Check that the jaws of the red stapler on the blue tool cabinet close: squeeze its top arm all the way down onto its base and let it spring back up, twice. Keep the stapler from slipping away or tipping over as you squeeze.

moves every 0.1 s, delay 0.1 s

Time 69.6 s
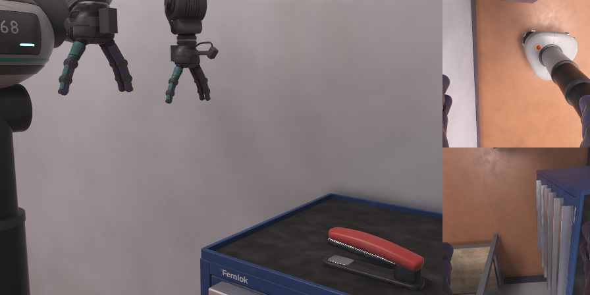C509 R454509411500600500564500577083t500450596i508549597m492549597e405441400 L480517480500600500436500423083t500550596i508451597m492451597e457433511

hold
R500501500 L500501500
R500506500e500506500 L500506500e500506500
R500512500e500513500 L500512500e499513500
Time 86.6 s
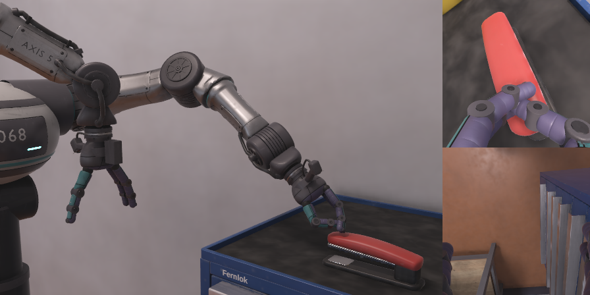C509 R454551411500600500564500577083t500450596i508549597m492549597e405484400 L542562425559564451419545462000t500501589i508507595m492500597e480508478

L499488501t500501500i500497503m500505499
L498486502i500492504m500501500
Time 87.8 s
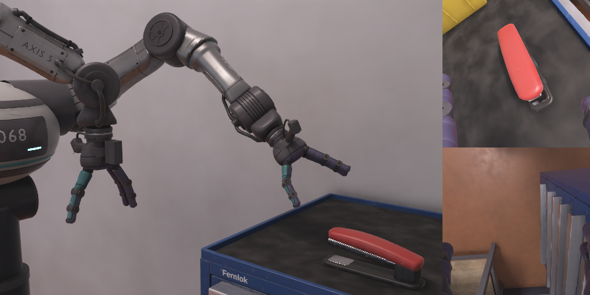C509 R454551411500600500564500577083t500450596i508549597m492549597e405484400 L534548431559564451419545462083t500551594i508450598m492451598e472489480

L487493510
L488494510
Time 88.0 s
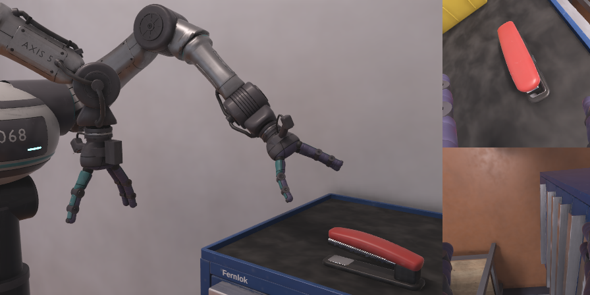C509 R454551411500600500564500577083t500450596i508549597m492549597e405484400 L532546433559564451419545462083t500551595i508450598m492451597e468485477

L489495510t500499501
L489495509
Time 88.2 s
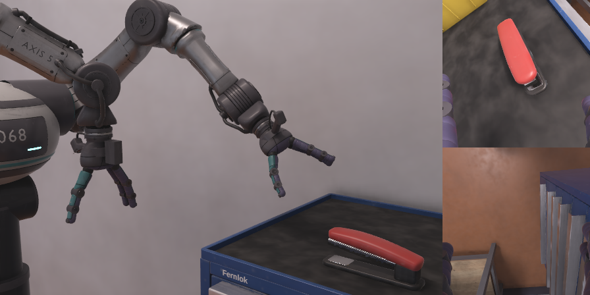C509 R454551411500600500564500577083t500450596i508549597m492549597e405484400 L529545436559564451419545462083t500551595i508450598m492451597e465482476

L489495508i500500499
L490496508i500500499
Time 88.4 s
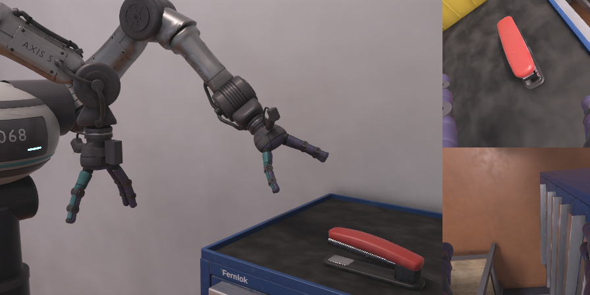C509 R454551411500600500564500577083t500450596i508549597m492549597e405484400 L527544438559564451419545462083t500551596i508450598m492451597e462480475

L491496507i500500499
L492496507i500499499
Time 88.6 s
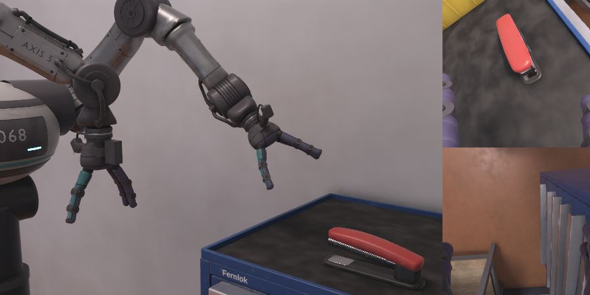C509 R454551411500600500564500577083t500450596i508549597m492549597e405484400 L524543439559564451419545462083t500550596i508452598m492451597e460478475

L493497506i500498498
L494498504i500497498
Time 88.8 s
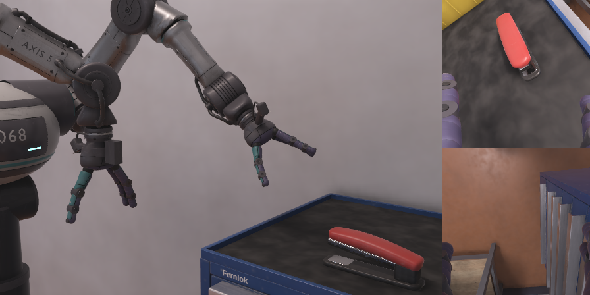C509 R454551411500600500564500577083t500450596i508549597m492549597e405484400 L523542441559564451419545462083t500550596i508453599m492451597e459477475

L495499503i500497498
L496499503i500497498
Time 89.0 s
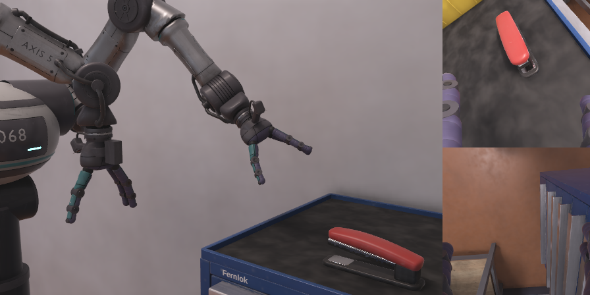C509 R454551411500600500564500577083t500450596i508549597m492549597e405484400 L522541442559564451419545462083t500550596i508454599m492451597e458476475

Li500497498
L499499500i500497498
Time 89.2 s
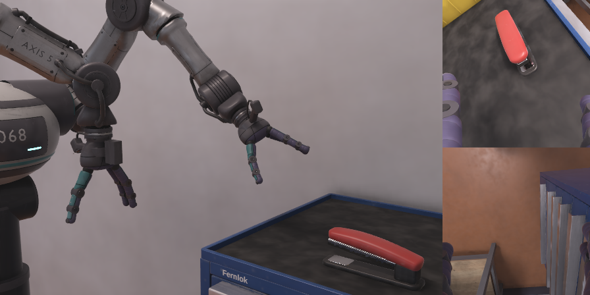C509 R454551411500600500564500577083t500450596i508549597m492549597e405484400 L521541442559564451419545462083t500550596i508454599m492451597e457475475

Li500497498
Li500497498
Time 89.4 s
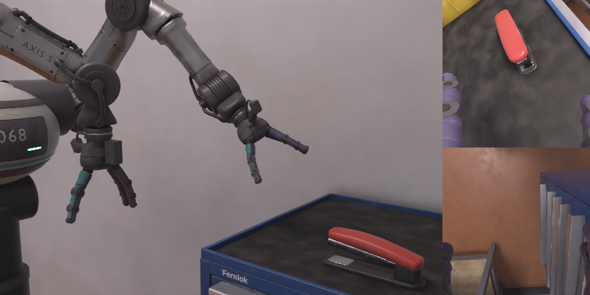C509 R454551411500600500564500577083t500450596i508549597m492549597e405484400 L521541442559564451419545462083t500550596i508454599m492451597e457475475

Li500496497
Li500496497
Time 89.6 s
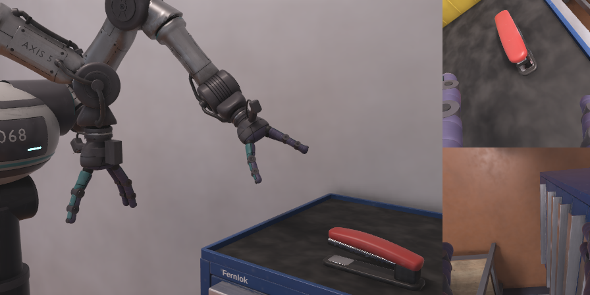C509 R454551411500600500564500577083t500450596i508549597m492549597e405484400 L521541442559564451419545462083t500550596i508454599m492451597e457475475

Li500496497
Li500497498
